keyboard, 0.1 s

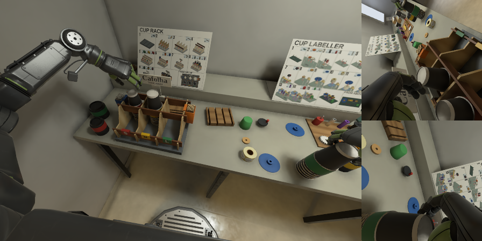R 544 418 217, 41 90 12, -29 0 96, 57, tips 15 9 125, 24 83 126, 6 80 126, -9 40 65, -22 39 59. L -222 361 506, 9 91 40, -97 0 23, 63, tips 15 -8 124, 24 -86 125, 7 -86 126, -10 -41 66, -21 -39 59. Base. Head 8 50. Camera 603, 0 77 64, 100 0 0

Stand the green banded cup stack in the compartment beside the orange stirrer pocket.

R> x18 thumb 0 3 -1 index 0 -2 0 middle 0 -2 -1 ring 0 0 -1 little 0 1 -1 L> x1
